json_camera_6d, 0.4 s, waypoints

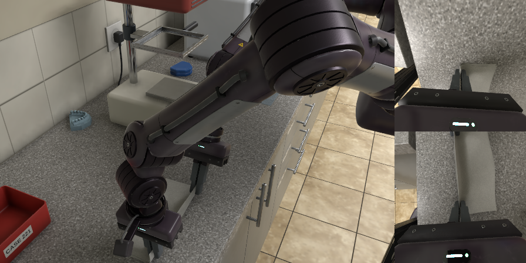R -2 133 907, -19 96 20, -91 -25 33, 3. L -83 234 761, 4 74 67, -91 -25 32, 3. Camera 647, 2 -82 -57
{"right": {"position": [-0.002, 0.133, 0.907], "rotation": [-0.362, 0.118, -0.925, -0.912, -0.248, 0.325], "gripper": 0.003}, "left": {"position": [-0.083, 0.234, 0.761], "rotation": [-0.409, 0.625, -0.665, -0.912, -0.252, 0.324], "gripper": 0.003}}

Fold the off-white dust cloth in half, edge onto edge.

{"right": {"position": [-0.002, 0.132, 0.906], "rotation": [-0.362, 0.122, -0.924, -0.912, -0.250, 0.324], "gripper": 0.026}, "left": {"position": [-0.083, 0.234, 0.761], "rotation": [-0.402, 0.625, -0.669, -0.915, -0.244, 0.322], "gripper": 0.026}}
